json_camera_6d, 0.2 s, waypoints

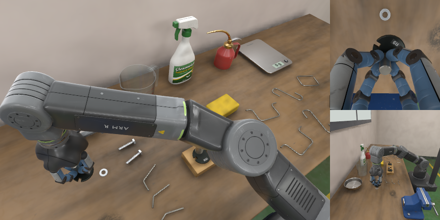R -223 144 534, -6 62 78, -23 75 -62, 11, tips 0 -14 146, 14 0 146, 0 13 146, -13 0 146. Camera 620, 5 -63 -78
{"arm": {"position": [-0.223, 0.144, 0.534], "rotation": [0.972, 0.214, -0.095, -0.226, 0.753, -0.618], "gripper": 0.011, "thumb": [0.000, -0.014, 0.146], "index": [0.014, 0.000, 0.146], "middle": [0.000, 0.013, 0.146], "ring": [-0.013, 0.000, 0.146]}}

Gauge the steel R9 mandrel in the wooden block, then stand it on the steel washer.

{"arm": {"position": [-0.173, 0.116, 0.517], "rotation": [0.972, 0.216, -0.094, -0.226, 0.752, -0.619], "gripper": 0.000, "thumb": [0.000, 0.010, 0.130], "index": [-0.021, 0.000, 0.119], "middle": [0.000, -0.021, 0.120], "ring": [0.021, 0.000, 0.119]}}
